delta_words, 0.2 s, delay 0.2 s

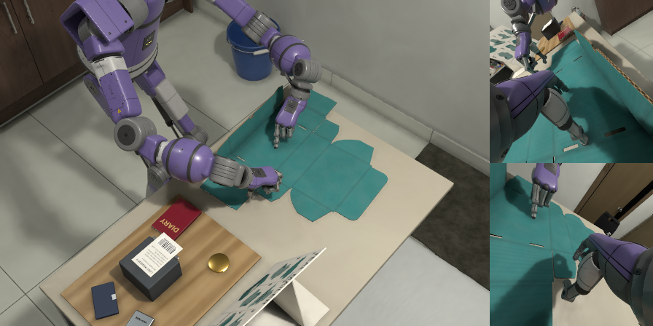R 25 1422 1035, 13 99 4, 90 -13 40, 31, tips 16 15 113, 16 79 114, 6 44 74, -10 40 66. L 91 1434 1270, 1 100 -1, 54 0 84, 72, tips 16 13 123, 14 -104 124, 6 -43 74, -10 -40 66. Base. Camera 2246, -2 78 63, 100 3 0

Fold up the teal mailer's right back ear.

R right 1 down 6 near 3 tipnear 1 ccw 4 tipleft 4 close 1t500501494i500499494m500500501r500500500 L left 4 down 16 away 1 tipaway 1 close 15t502483504i501501501m500500500r500500500 B500500500
